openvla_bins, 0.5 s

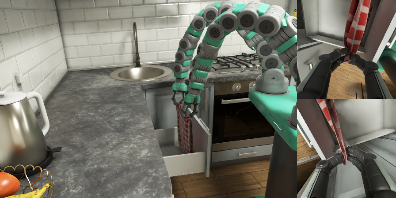R 194 32 1524, -4 94 34, -99 -8 9, 0, tips 0 -7 147, 12 6 147, -12 5 148. L 223 106 1323, -18 93 32, 94 7 32, 0, tips 0 9 146, 12 -4 148, -12 -5 147. Camera 1324, -6 -93 -36

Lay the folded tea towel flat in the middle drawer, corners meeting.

103 156 134 127 124 135 0 128 128 128 128 128 128 128 128 128 104 156 134 126 127 135 1 128 128 128 128 128 128 128 128 128
